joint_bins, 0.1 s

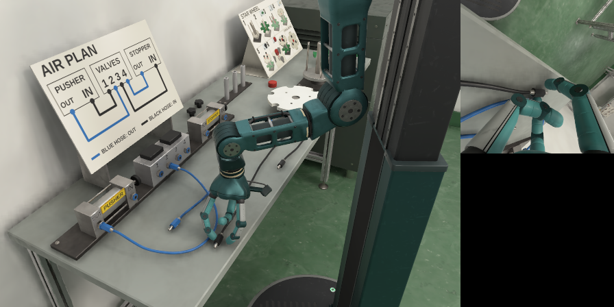R joints -14 -15 99 -7 -88 -59, 291 109 835, 14 51 -85, 24 81 53, 34, tips 0 29 106, 20 12 153, -20 12 152. Torso joints 835. Base. Camera 210 793 1534, 7 -83 -56, -100 -6 -3

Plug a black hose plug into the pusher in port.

128 129 126 128 129 128 59 128 128 128 128 128 128 128 128 129 128 128 128 128
